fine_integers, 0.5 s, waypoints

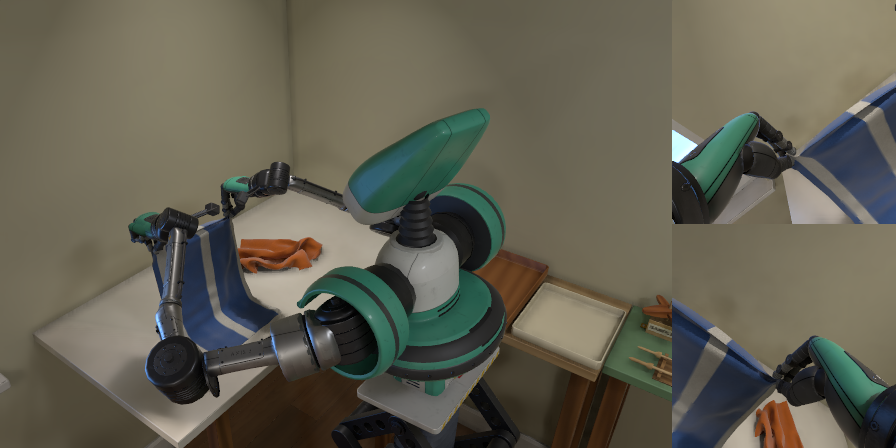R 639 -69 287, 37 1 -93, 93 4 37, 0, tips 13 39 123, 24 49 125, 6 43 123, -10 43 56, -22 42 51. L 639 174 303, 37 -5 -93, -92 13 -37, 0, tips 15 -37 125, 25 -48 125, 7 -48 126, -10 -43 56, -22 -42 51. Base. Camera -424 848 1072, 52 -68 -51, -79 -61 0
63906,-6946,28736,19769,20531,3923,0,1290,3917,12292,2371,4901,12531,557,4280,12323,-982,4262,5586,-2184,4163,5101,63931,17394,30347,-18783,21580,-4173,0,1491,-3710,12520,2494,-4814,12506,745,-4792,12580,-1044,-4259,5602,-2178,-4169,5119,0,0,0

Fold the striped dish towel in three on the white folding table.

66853,-6901,26186,19903,20642,3766,0,1666,5202,11808,2089,3898,12164,533,3959,12097,-992,4259,5566,-2149,4170,5118,66783,17439,27768,-18962,21766,-3935,0,1676,-5824,11737,2090,-3887,12111,501,-3866,12042,-1066,-4294,5579,-2134,-4167,5120,-18,-1,0
